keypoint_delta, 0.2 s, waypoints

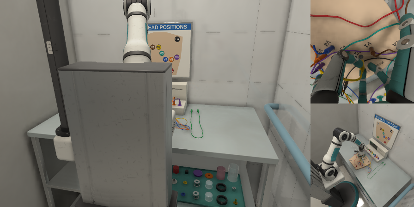R -73 500 1182, 0 100 0, 32 0 95, 16, tips 0 -10 130, 111 -36 130, 14 18 142, -7 13 132, -111 -36 130. Base. Camera 570, -1 35 94, 100 3 0

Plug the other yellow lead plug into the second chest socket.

R499508498505500515496500487t500507495i500500500m500500500r504490493l499500499 B500500500
